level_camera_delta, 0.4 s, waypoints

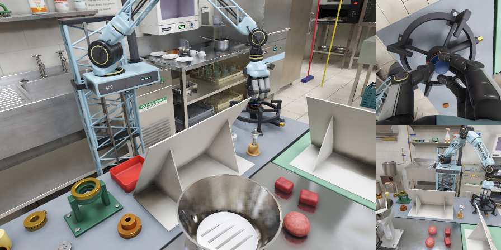R 302 461 1103, 3 100 -8, 31 -9 -95, 31, tips 0 -20 173, 30 9 173, 0 34 179, -30 9 173. Camera 587, -2 48 88, 100 5 0

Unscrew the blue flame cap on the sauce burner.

R500501494500412500485t500514495i500502501m500477495r500503501
